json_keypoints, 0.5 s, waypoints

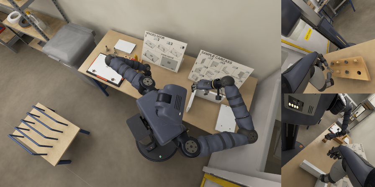R 384 27 306, 0 1 -100, -60 80 0, 68, tips 15 6 125, 21 88 125, 4 88 125, -13 89 122, -28 91 109. L 154 344 67, 14 -11 -98, 48 88 -3, 11, tips 18 -29 107, 17 -65 108, 6 -43 74, -10 -40 66, -21 -39 60. Base. Camera -95 -177 1282, 11 40 -91, 86 -50 -11
{"right": {"points": [383.7, 26.8, 426.4, 410.4, -7.4, 306.3, 357.5, 62.3, 306.6], "thumb": [15.1, 5.7, 124.6], "index": [21.3, 88.3, 125.1], "middle": [3.9, 88.3, 125.4], "ring": [-12.6, 89.1, 121.6], "little": [-27.6, 90.8, 108.7]}, "left": {"points": [137.8, 357.0, 185.1, 161.5, 357.3, 66.5, 146.7, 330.3, 67.5], "thumb": [17.7, -28.7, 106.7], "index": [17.4, -65.5, 107.9], "middle": [6.5, -43.4, 74.5], "ring": [-10.1, -40.0, 65.8], "little": [-21.2, -38.8, 59.7]}, "base": [0.0, 0.0, 0.000]}

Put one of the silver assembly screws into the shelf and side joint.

{"right": {"points": [383.8, 26.7, 426.4, 410.7, -7.8, 306.3, 357.4, 62.5, 306.5], "thumb": [15.1, 5.8, 124.7], "index": [21.3, 88.4, 125.0], "middle": [3.5, 88.7, 125.8], "little": [-27.5, 90.9, 108.9]}, "left": {"points": [122.1, 364.1, 182.1, 158.0, 359.3, 66.6, 143.3, 332.3, 67.3], "thumb": [17.7, -29.0, 106.3], "index": [17.2, -65.4, 107.7], "middle": [6.4, -43.5, 74.7], "ring": [-10.1, -40.0, 65.7], "little": [-20.9, -38.8, 59.8]}, "base": [0.0, 0.0, 0.001]}
